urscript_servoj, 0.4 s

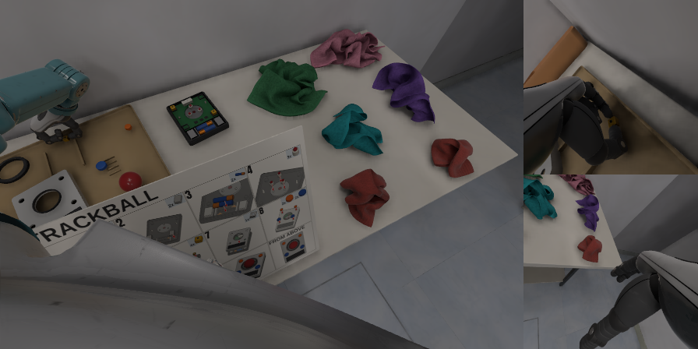R joints -7 53 26 130 54 -84 19, 392 -410 189, 0 0 -100, 100 0 0, 96, tips 15 -12 123, 21 106 124, 4 106 125. L joints 47 61 -60 48 46 -85 124, 341 697 3, -4 5 -100, 66 -75 -7, 8, tips 18 -30 106, 18 -62 108, 6 -44 70. Torso joints 330. Base. Head 20 60. Camera 123 23 569, 47 17 -87, 34 -94 0
servoj([-0.1180, 0.9319, 0.4620, 2.2731, 0.9392, -1.4710, 0.3230]) # right
rq_move(0) # right
set_thumb([0.015, -0.012, 0.123]) # right
set_index([0.021, 0.106, 0.124]) # right
set_middle([0.004, 0.106, 0.125]) # right
servoj([0.8165, 1.0711, -1.0388, 0.8371, 0.8027, -1.4832, 2.1562]) # left
rq_move(234) # left
set_thumb([0.018, -0.030, 0.106]) # left
set_index([0.018, -0.062, 0.108]) # left
set_middle([0.006, -0.044, 0.070]) # left
set_torso([0.330])
set_base([0.000, 0.000, 0.0000])
set_head([0.3491, 1.0492])

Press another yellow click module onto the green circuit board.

rq_move(255) # left
set_thumb([0.018, -0.035, 0.106]) # left
set_index([0.019, -0.056, 0.108]) # left
set_middle([0.006, -0.044, 0.074]) # left
set_head([0.3479, 1.0505])
